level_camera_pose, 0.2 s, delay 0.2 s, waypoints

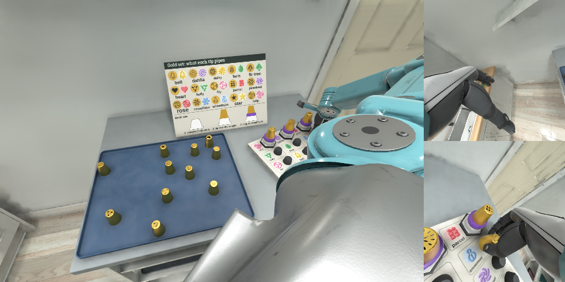R 433 533 582, 0 100 0, 69 0 72, 22, tips 16 25 125, 21 62 126, 4 64 125. L -506 -23 28, 0 100 0, 79 0 -62, 96, tips 15 12 123, 21 -106 124, 4 -106 125. Base. Head -52 46. Camera 1404, 0 72 69, 100 0 0
R608633395500600500569500572022t500500500i500500500m500500500 L374494257500600500579500438096t500500500i500500500m500500500 B500500500 E500500

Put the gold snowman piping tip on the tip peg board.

R608634396500600500569500572028t499497500i500503500m500504500
